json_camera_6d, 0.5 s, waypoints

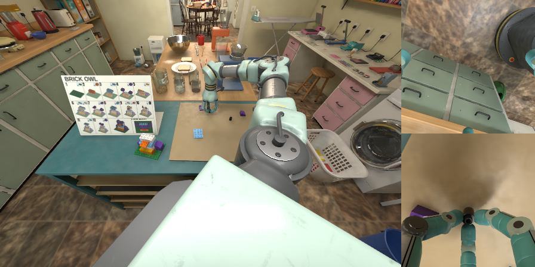R 51 -142 818, 0 64 77, 13 76 -64, 9, tips 0 -15 146, 13 8 146, -6 4 143. L -523 389 114, 0 64 77, 59 -62 52, 142, tips 0 82 147, 71 -41 147, -71 -41 147. Base. Head -54 50. Camera 1434, 0 -64 -77
{"right": {"position": [0.051, -0.142, 0.818], "rotation": [0.992, -0.098, 0.085, 0.129, 0.761, -0.635], "gripper": 0.009, "thumb": [0.000, -0.015, 0.146], "index": [0.013, 0.008, 0.146], "middle": [-0.006, 0.004, 0.143]}, "left": {"position": [-0.523, 0.389, 0.114], "rotation": [-0.808, -0.452, 0.377, 0.589, -0.620, 0.519], "gripper": 0.142, "thumb": [0.000, 0.082, 0.147], "index": [0.071, -0.041, 0.147], "middle": [-0.071, -0.041, 0.147]}, "base": [0.000, 0.000, 0.000], "head": [-0.941, 0.873]}

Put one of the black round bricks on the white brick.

{"right": {"position": [0.051, -0.147, 0.812], "rotation": [0.992, -0.098, 0.084, 0.129, 0.761, -0.636], "gripper": 0.000, "thumb": [0.000, -0.010, 0.144], "index": [0.007, 0.000, 0.142], "middle": [-0.005, 0.003, 0.142]}, "left": {"position": [-0.523, 0.390, 0.114], "rotation": [-0.808, -0.452, 0.377, 0.589, -0.620, 0.519], "gripper": 0.142, "thumb": [0.000, 0.082, 0.147], "index": [0.071, -0.041, 0.147], "middle": [-0.071, -0.041, 0.147]}, "base": [0.000, 0.000, 0.000], "head": [-0.941, 0.873]}
